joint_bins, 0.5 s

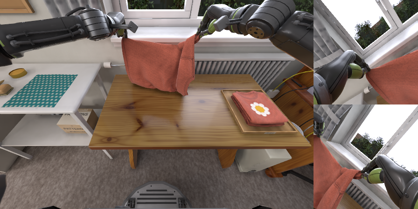R joints 100 54 -78 103 54 -46 46, 615 -175 342, 57 21 -79, 75 26 61, 0, tips 16 43 124, 23 54 127, 4 46 124, -13 47 122, -28 49 109. L joints 113 36 -105 90 40 -49 76, 688 143 308, 59 -4 -81, -80 7 -59, 0, tips 12 -50 121, 21 -45 123, 4 -53 127, -13 -47 121, -28 -49 109. Torso joints 286. Base. Head 0 49. Camera 101 -1 512, 66 0 -75, 0 -100 0

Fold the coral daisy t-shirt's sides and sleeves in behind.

121 138 121 170 120 108 151 1 128 128 128 128 128 128 128 128 128 128 128 128 128 128 128 127 157 118 180 123 111 142 0 128 128 128 128 128 128 128 128 128 128 128 128 128 128 128 128 128 128 128 128 128
